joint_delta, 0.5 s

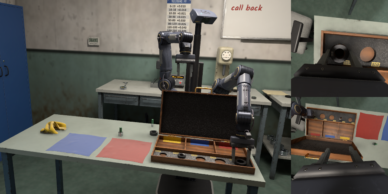R joints -78 16 -48 88 -11 77 19, 410 -63 422, 26 5 -96, 20 -98 1, 62. L joints 5 61 -5 66 -22 37 6, 658 259 31, 26 0 -97, 0 -100 0, 60. Torso joints 595. Base. Camera 1861 -28 636, -95 -18 -24, -19 98 3

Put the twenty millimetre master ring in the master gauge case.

R501501500499501500499500 L501502500498500501499515 B500500500
